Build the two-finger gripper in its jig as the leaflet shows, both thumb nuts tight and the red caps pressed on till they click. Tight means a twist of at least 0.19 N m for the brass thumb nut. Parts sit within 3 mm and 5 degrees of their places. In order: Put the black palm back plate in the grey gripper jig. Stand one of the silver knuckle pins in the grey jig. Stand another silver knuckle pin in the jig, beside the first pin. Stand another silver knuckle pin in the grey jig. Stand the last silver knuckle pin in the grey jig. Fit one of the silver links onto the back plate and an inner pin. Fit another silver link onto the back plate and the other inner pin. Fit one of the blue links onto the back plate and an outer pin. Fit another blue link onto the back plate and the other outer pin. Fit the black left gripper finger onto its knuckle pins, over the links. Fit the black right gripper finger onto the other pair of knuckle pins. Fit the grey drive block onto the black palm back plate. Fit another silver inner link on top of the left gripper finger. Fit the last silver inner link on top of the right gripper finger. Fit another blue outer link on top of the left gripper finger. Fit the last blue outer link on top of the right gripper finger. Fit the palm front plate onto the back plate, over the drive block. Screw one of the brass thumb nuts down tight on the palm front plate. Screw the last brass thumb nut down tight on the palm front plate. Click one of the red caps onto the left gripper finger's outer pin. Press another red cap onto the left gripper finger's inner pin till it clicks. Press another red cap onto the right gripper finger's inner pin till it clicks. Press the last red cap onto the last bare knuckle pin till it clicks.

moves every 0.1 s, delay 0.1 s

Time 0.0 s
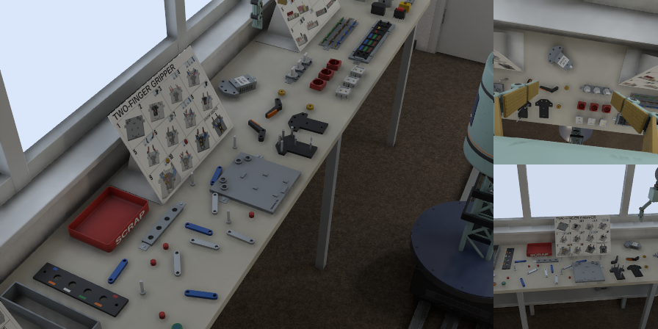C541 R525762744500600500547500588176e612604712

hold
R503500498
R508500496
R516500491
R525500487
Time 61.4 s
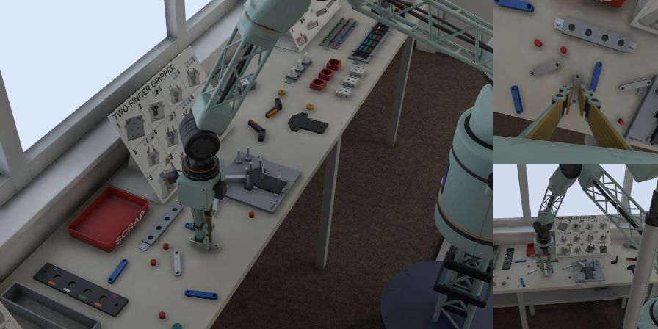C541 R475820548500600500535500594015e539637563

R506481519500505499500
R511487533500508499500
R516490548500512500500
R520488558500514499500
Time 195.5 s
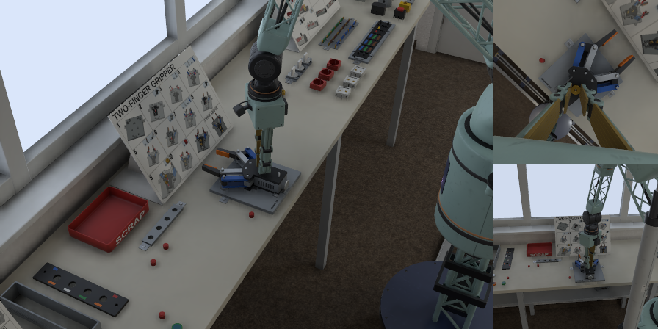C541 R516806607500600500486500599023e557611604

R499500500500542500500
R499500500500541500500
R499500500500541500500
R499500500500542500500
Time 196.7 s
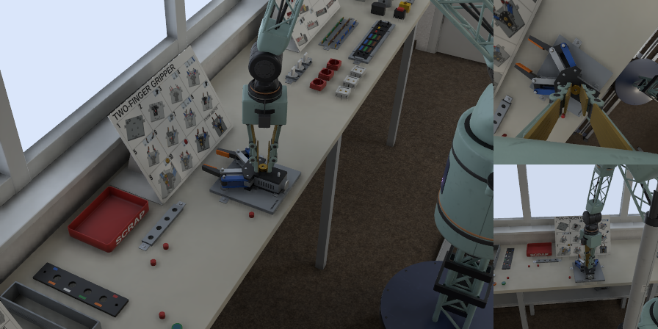C541 R516806607500600500599500489023e557611604

R499499500500542500500
R500499501500542500500
R500499501500542500500
R500499501500541500500
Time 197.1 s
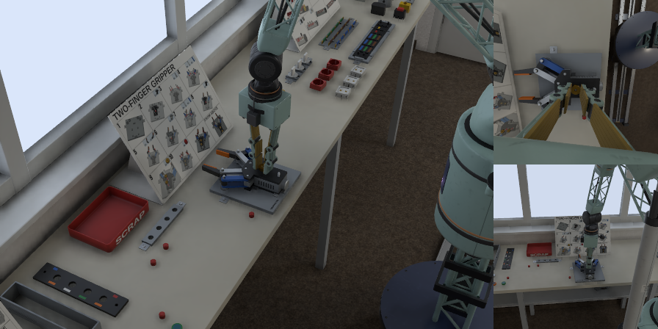C541 R516806607500600500576500434023e556611604

R499499500500537500500
R499499500500531500510
R499499500500519500507
hold
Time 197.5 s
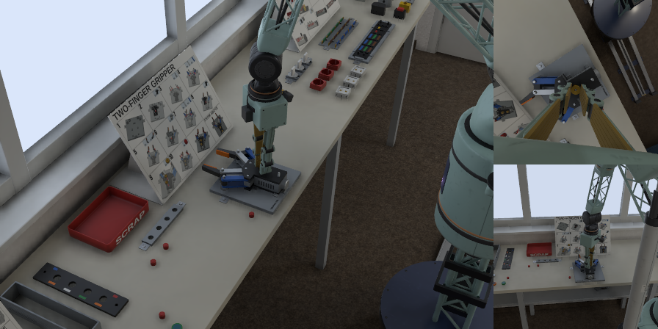C541 R516806607500600500535500406023e556611604

R500499500500501500500
hold
hold
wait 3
R500500500500488500500
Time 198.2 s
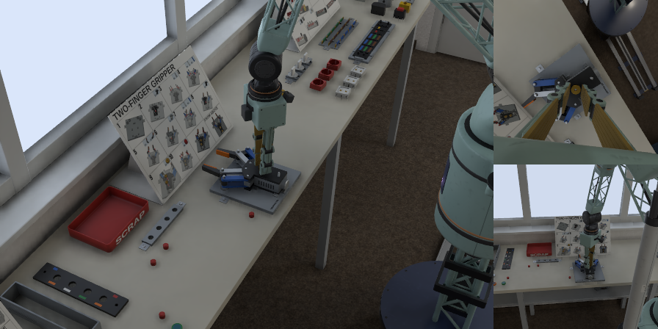C541 R515806607500600500532500405030e557611604

R500500500500475500500
R500500500500465500500
R500500500500460500500
R500500500500458500500
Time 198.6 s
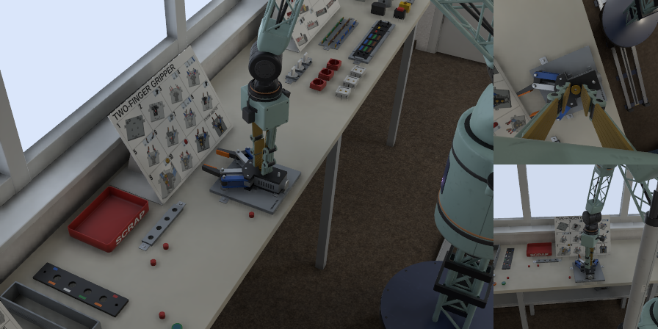C541 R515806607500600500559500419030e557611604

R500500500500458500500
R500500500500458500500
R500500500500458500500
R500500500500458500500
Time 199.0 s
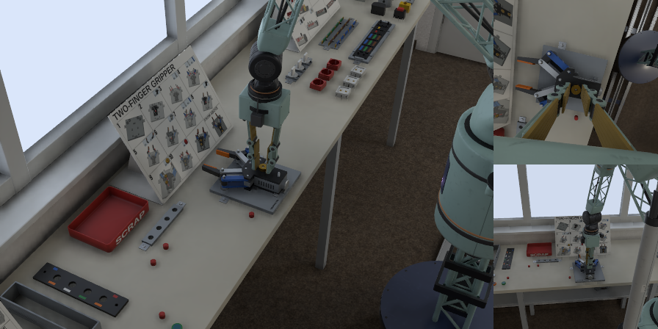C541 R515806607500600500595500467030e557611604

R500500500500458500500
R500500500500458500500
R500500500500458500500
R500500500501458500500
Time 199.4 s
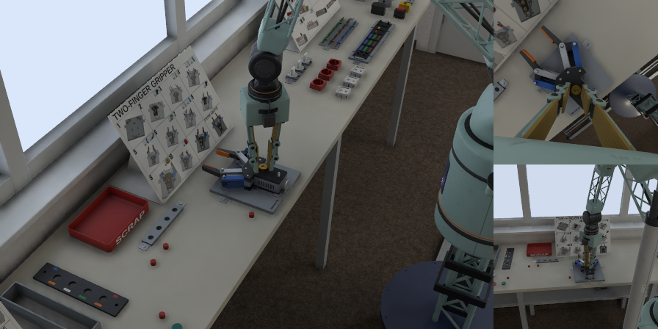C541 R515806607500600500596500527030e557611604

R500500500501459500500
R500500500500459500500
R500500500500458500500
R500500500500458500500
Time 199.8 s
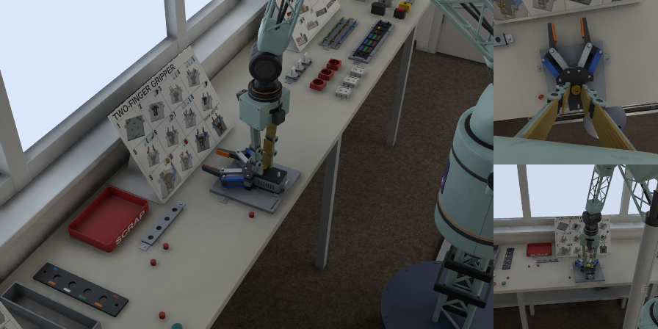C541 R515806607500600500564500577030e557611604

R500500500500458500500
R500500501500458500500
R500500500500458500500
R500500499500458500500
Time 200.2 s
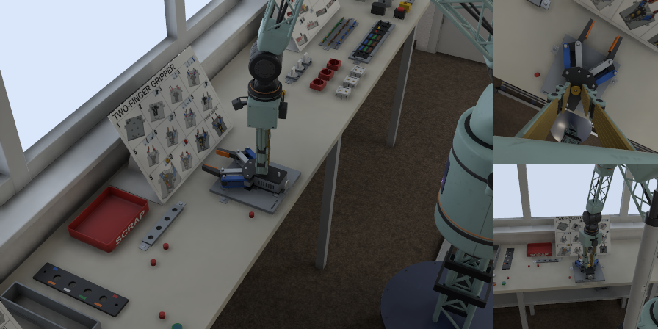C541 R515806608500600500508500600030e557611604

R500500500500458500500
R500500500501458500500
R500500500501458500500
R500500500500458500500
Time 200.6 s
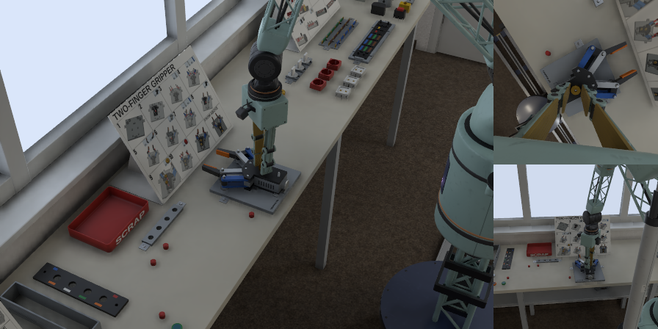C541 R515806607500600500449500586030e557611604

R500500501500458500500
R500500500500459500500
R500500499500459500500
R500500500500458500500
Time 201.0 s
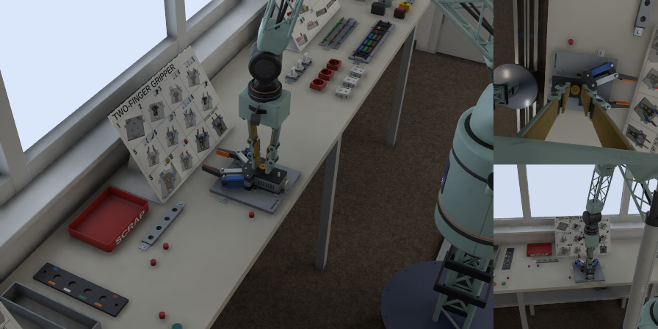C541 R515806607500600500409500542030e557611604

R500500500500458500500
R500500500500458500500
R500500500500458500500
R500500500500458500500
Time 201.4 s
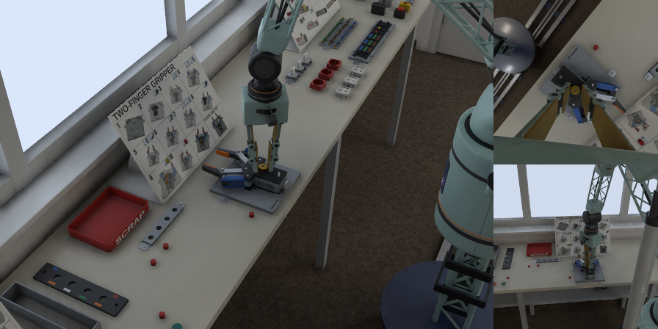C541 R515806607500600500402500483030e557611604

R500500500500458500500
R500500500500459500500
R500501500500463500500
R500500500500469500482
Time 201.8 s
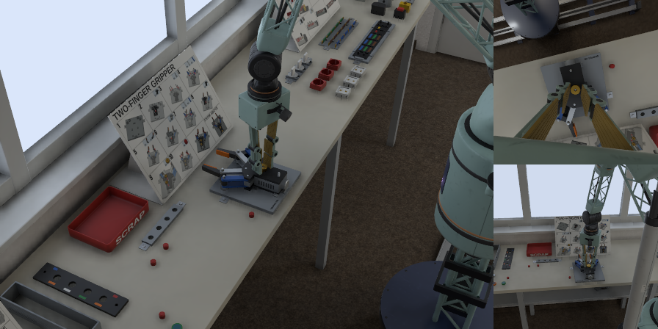C541 R515806607500600500429500430030e557611604

R500500500500482500500
R500500500500495500500
R500500500500512500500
R500500500500525500500
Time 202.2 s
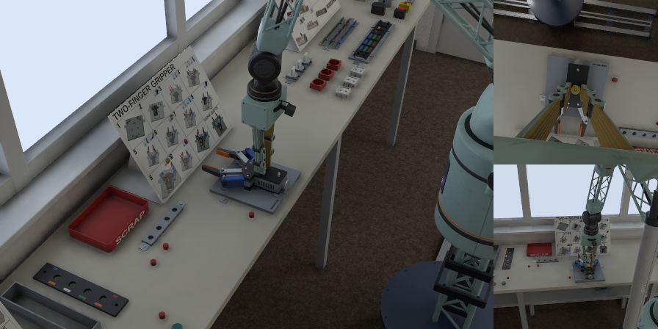C541 R515806607500600500452500412024e557611604

R500500500500535500500
R500500500500539500500
R500500500500542500500
R500500500500542500500
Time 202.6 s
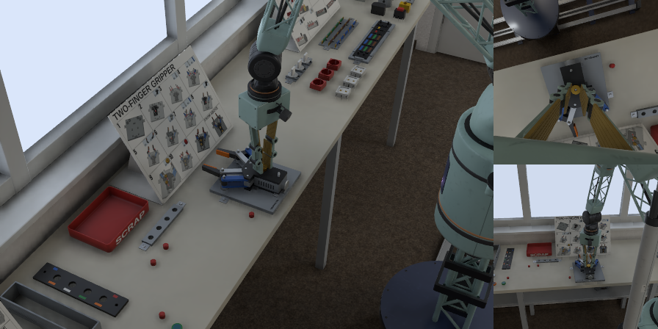C541 R516806607500600500419500442023e557611604

R500500500500542500500
R499500499500542500500
R499500499500542500500
R499500500500542500500
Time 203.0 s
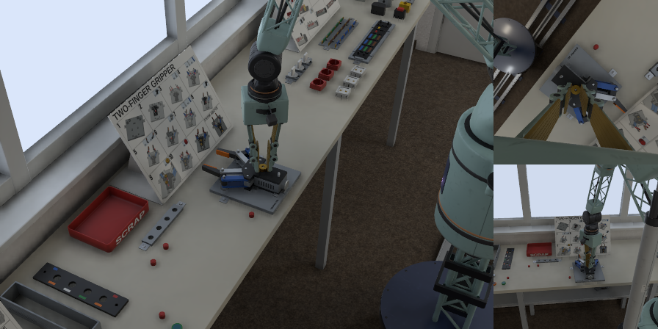C541 R516806607500600500400500499023e557611604

R499500500500542500500
R499500500500542500500
R499500500500541500500
R499500500500542500500
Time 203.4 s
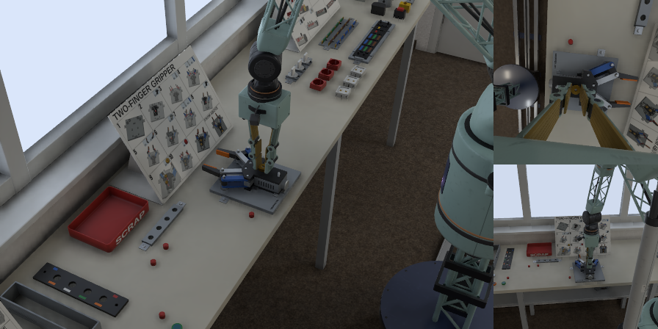C541 R516806607500600500417500556023e557611604

R499500500500542500500
R499500500500542500500
R499500500500542500500
R499500500500542500500
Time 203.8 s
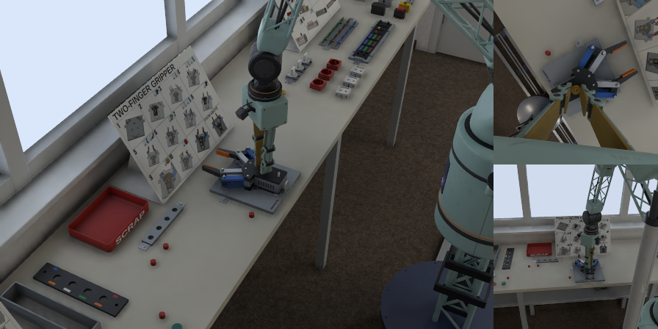C541 R516806607500600500464500593023e557611604

R499500500500542500500
R499500500500542500500
R499500500500542500500
R499500500500542500500
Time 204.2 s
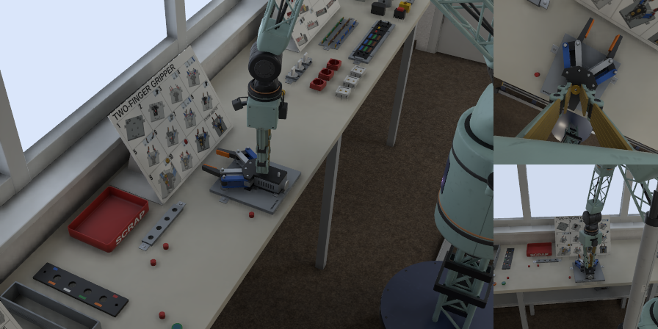C541 R516806607500600500524500597023e557611604

R499500500500541500500
R499500500500542500500
R499500500500542500500
R499500500500542500500
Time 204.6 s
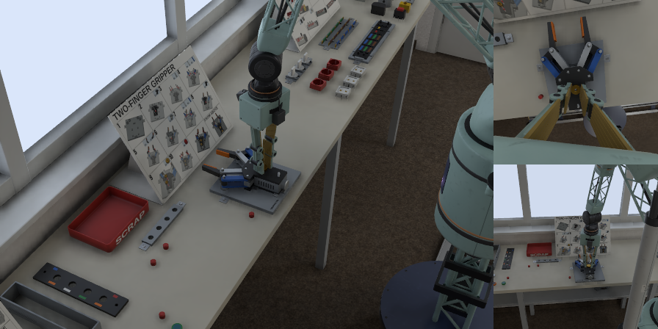C541 R516806607500600500575500566023e557611604

R499500501500542500500
R499500501500543500500
R499500500500543500500
R500500499500543500500
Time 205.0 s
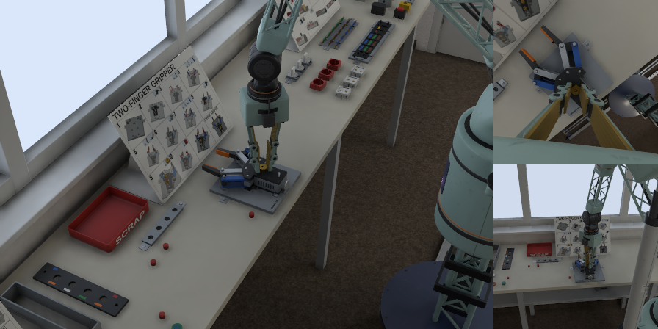C541 R516806608500600500599500513024e556611604

R499500500500543500500
R499500500500543501500
R499500500500543501500
R499500500501543500500
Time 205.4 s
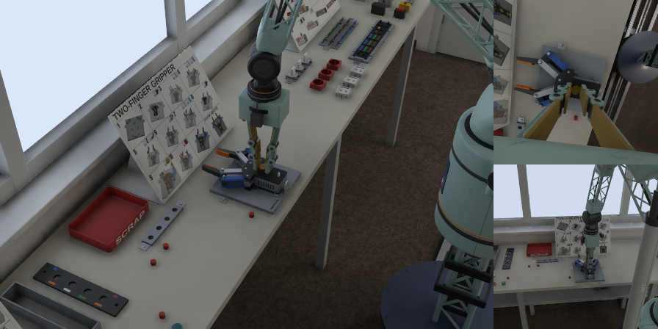C541 R516806607500600500589500454024e556611604

R499500500500542499500
R499500500500538500500
R500500500500531501510
R501500500500520501507
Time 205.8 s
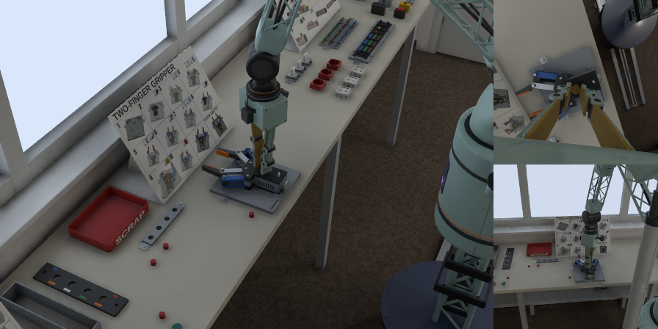C541 R515806607501600500549499413024e556611604

hold
hold
hold
hold
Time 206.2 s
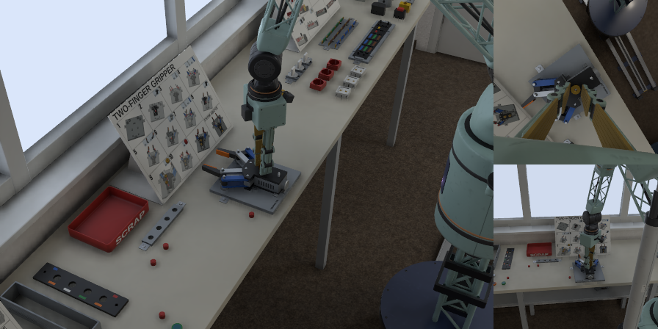C541 R516806607500600500533500406031e556611604

hold
R500495500
R500490500
R500485501
R500486504500498500500
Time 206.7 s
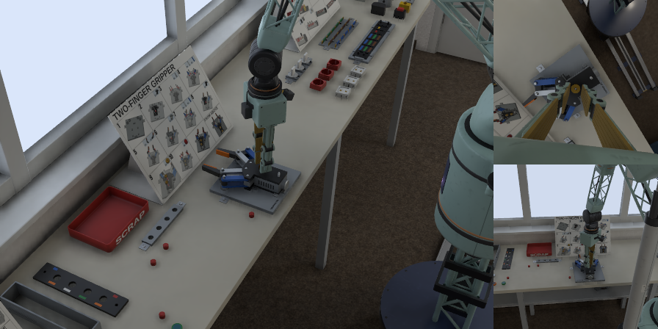C541 R516804607500600500533500406031e558610604

R502492513500492500500
R504499524500485500512
R505505537500477500500
R507505546500471500500
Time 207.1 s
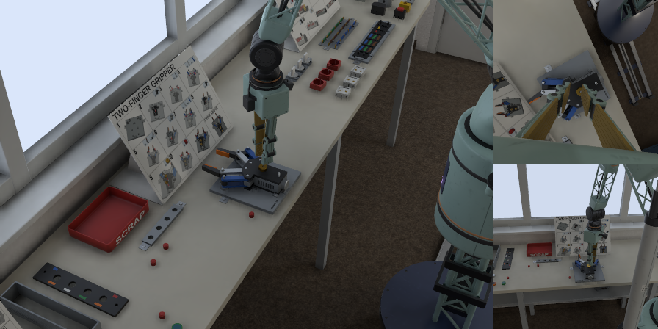C541 R517801614500600500547500412035e561607607

R508506551501468500500
R509506552501467500500
R509505551501467500500
R508505552501467500500
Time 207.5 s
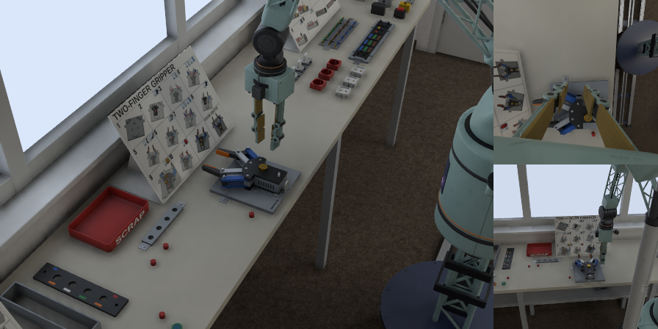C541 R520803635500600499581500442043e562609622

R508506552502467500500
R508506552502467500500
R508506551502467500500
R509506551502467500500
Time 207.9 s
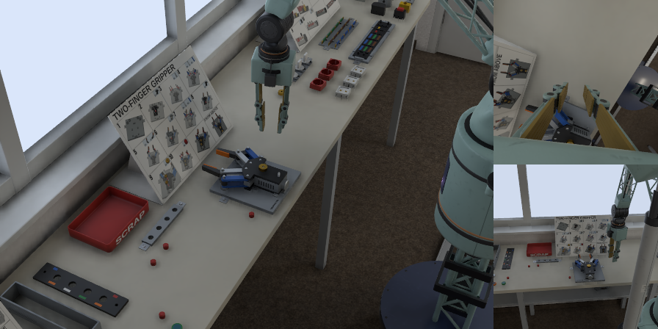C541 R524806656500600498599500486043e564611638

R509506552502467500500
R508505552502467500500
R508505552502467500500
R508506553502466500500
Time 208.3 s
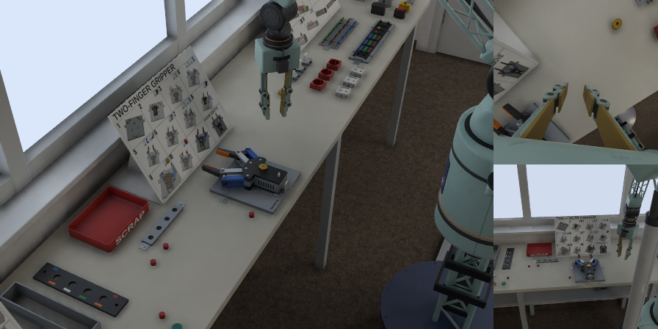C541 R528808677500600498594501533043e568615653

R509506554502466500500
R508506555502466500500
R509506554502465500500
R509507554502465500500
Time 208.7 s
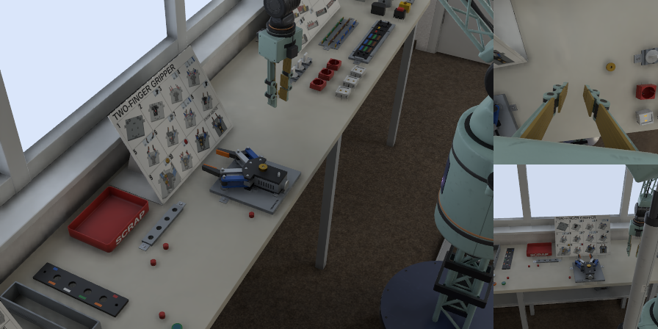C541 R531810699500600498567501574043e572619668

R508506552502467501500
R507506548502470501500
R506505539502475500500
R504503528503483500500
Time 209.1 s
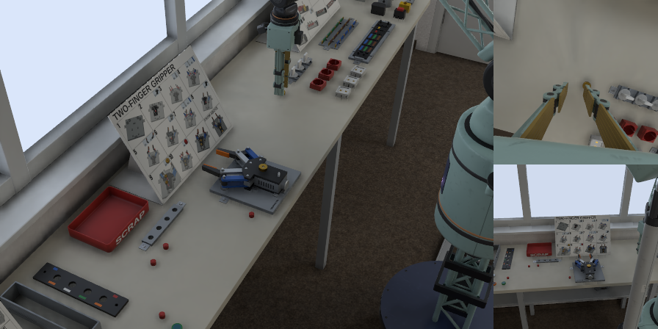C541 R535813720500600498527502596043e577625681

R502501516502490500500
R501501506502496500500
hold
hold
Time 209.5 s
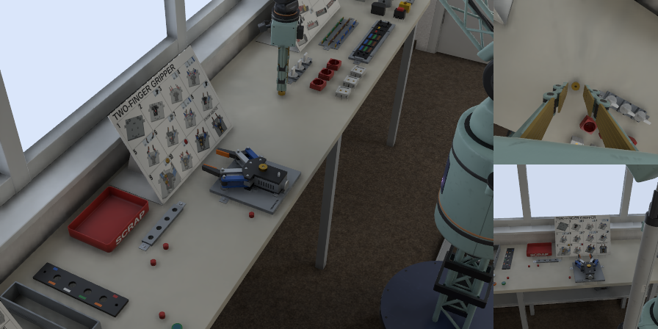C541 R536814726500600499514501599043e579627685

R500499500501500500500
hold
hold
hold
R499504500
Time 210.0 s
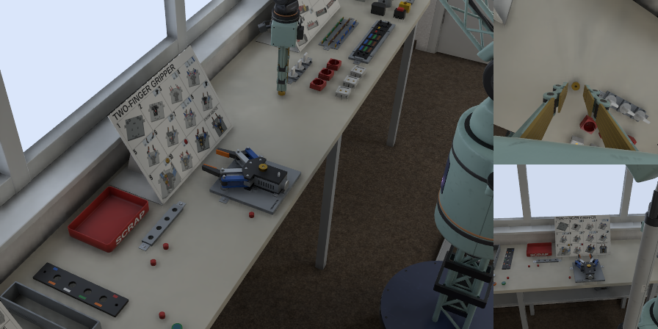C541 R536814726500600500514500599043e579627685

R499508500
R499515501
R500518501
R500516500
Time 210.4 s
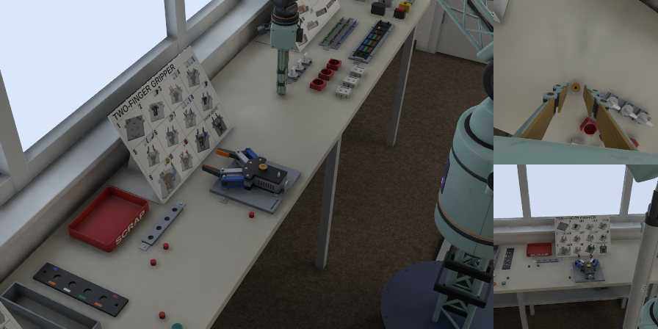C541 R536817726500600500514500599043e578629686

R500511499
hold
hold
hold
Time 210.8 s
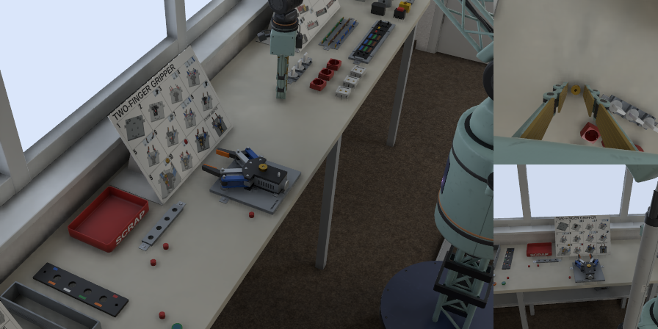C541 R536822726500600500515500599043e576633687

R500500501500500500460
R500500501500500500460
R500500500500500500460
R500500500500500500465
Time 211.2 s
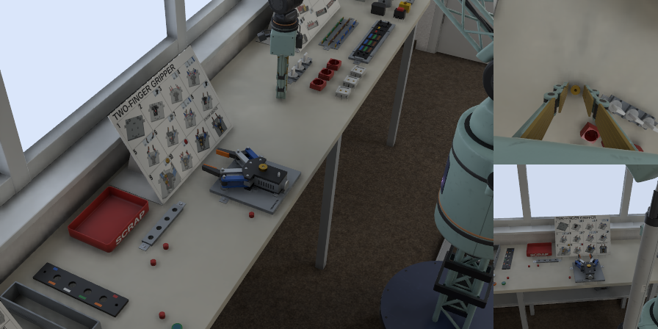C541 R536822726500600500514500599035e576633688

R500500500
hold
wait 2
R500495500
R500488499
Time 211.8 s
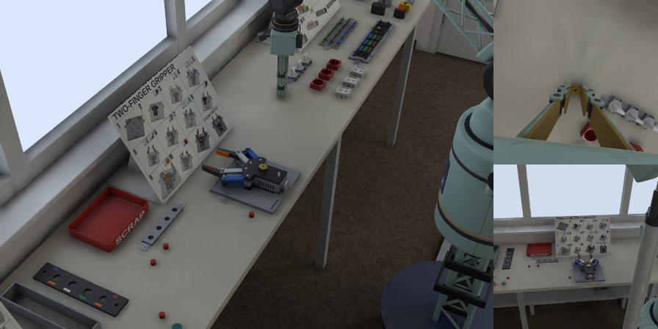C541 R536822726500600500514500599023e576633688

R500478497500498500500
R500474492500495500500
R499479479500486499500
R498487464500477499500
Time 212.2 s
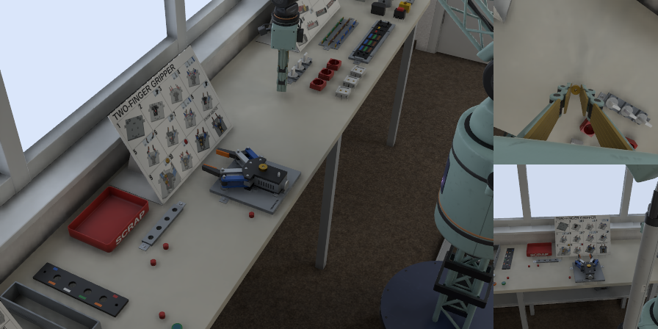C541 R536814724499600500511500599023e579627684

R496493448500467499500
R496494437499460499500
R496494431499456499500
R496494430498455499500
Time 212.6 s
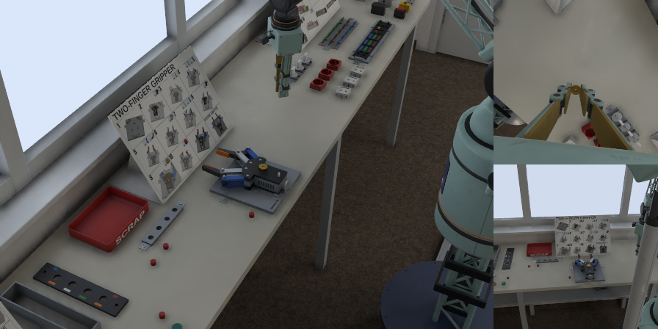C541 R534810705500600502468498595023e575619672

R497494430498455499500
R496494431497455499500
R496495430497455499500
R496494430498455499500
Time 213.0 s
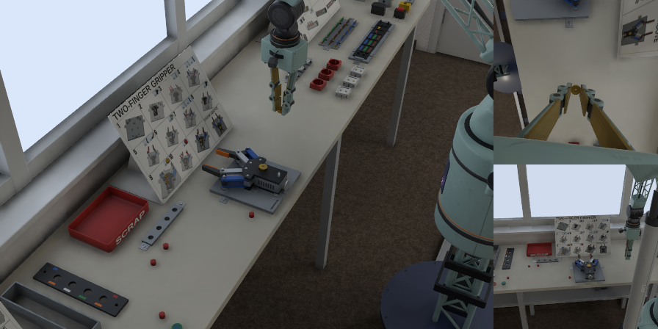C541 R532807676500600502417499556023e570613653

R496494430498455499500
R496495430498455499500
R496495430497455499500
R496494430497455499500
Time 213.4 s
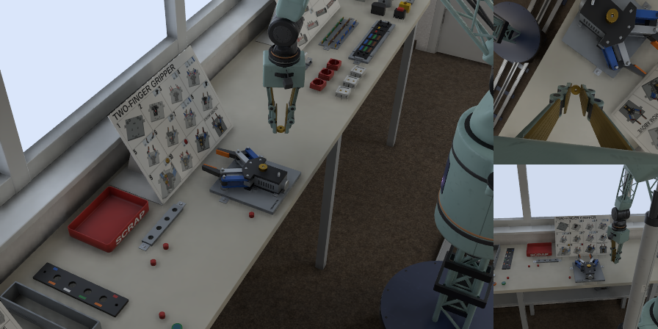C541 R530805648500600502400500495023e565608633

R497494430497455499500
R496495431498456499500
R497495437498460499500
R497496446497465500500
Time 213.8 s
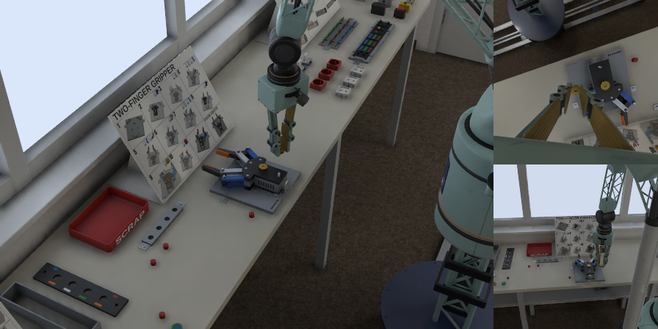C541 R528803619500600502423502436023e563605612

R497497462497475500500
R498498476497485500500
R499499488498493499500
hold
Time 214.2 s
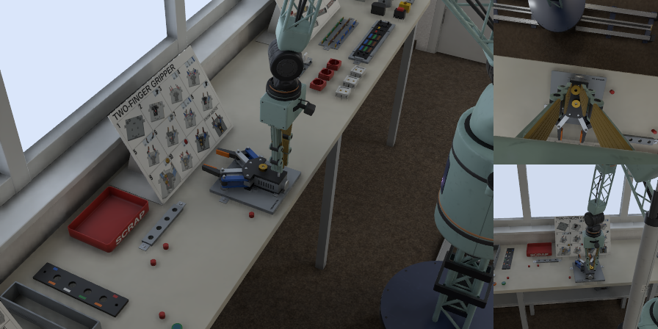C541 R527801602500600502453501412023e563604599

hold
R500500501499500500500
hold
hold
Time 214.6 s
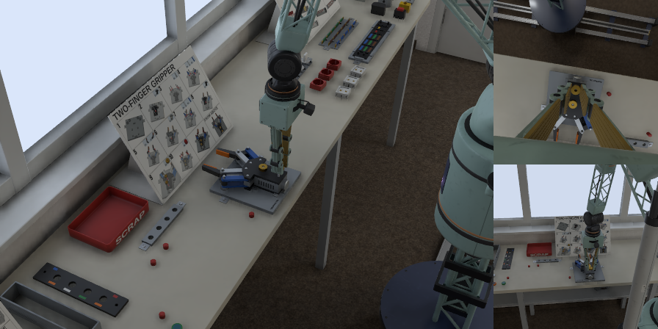C541 R527801601500600500455500411023e563604599

hold
R499502500
R499503500
R499505500
R499505500
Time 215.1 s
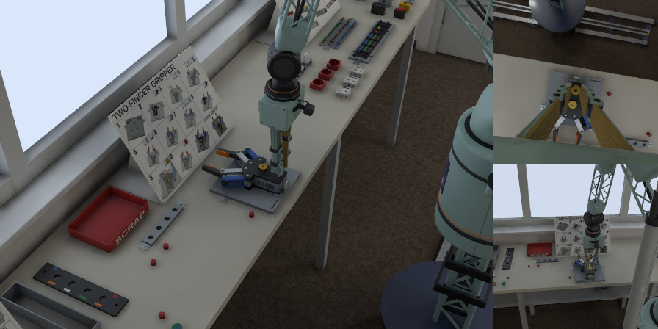C541 R527802601500600500455500411023e562605600

R499505500
R500505500
R501506500
R500507500
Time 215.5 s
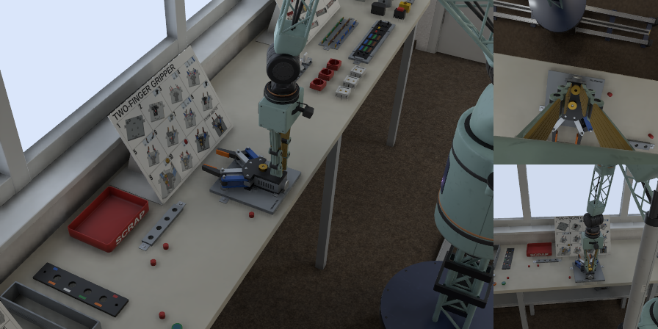C541 R527804601501600500455500411023e561607600

hold
hold
R500502500
hold
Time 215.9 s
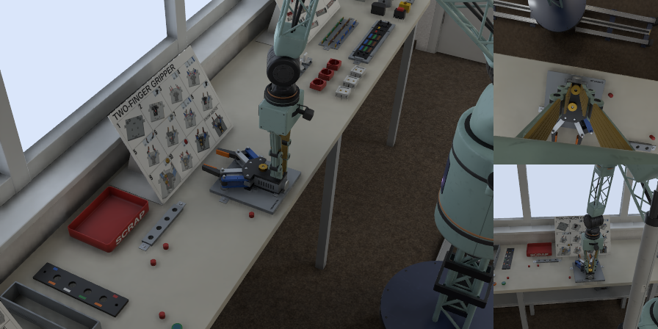C541 R527806601500600500455500411023e559608600

hold
R500502500500512501500
R500502500500525501500
R500501500500535500500
R500501500500540499500
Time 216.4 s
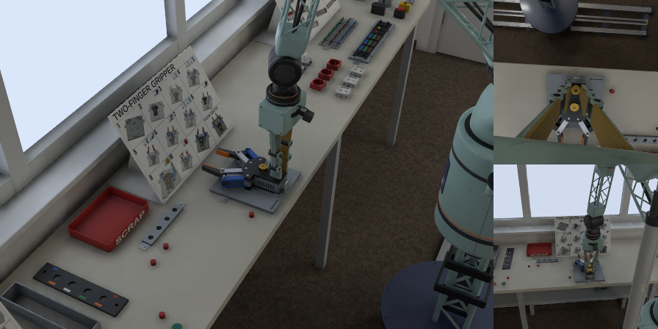C541 R527806601499600500441500419023e560607600

R500501500500542500500
R500501500500542500500
R500501500500542500500
R500501500499543500500
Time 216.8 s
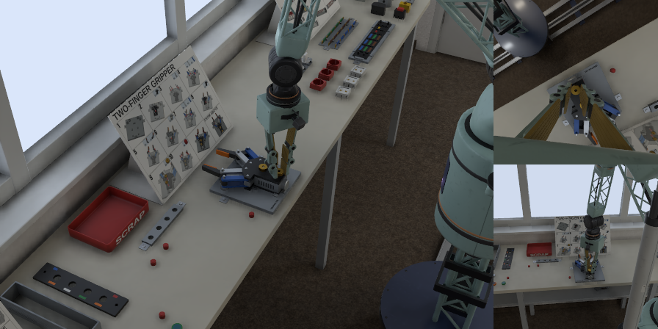C541 R527806601499600501406500465023e560607599

R500501500500543500500
R500501500500542500500
R500501500500542500500
R500501500500542500500
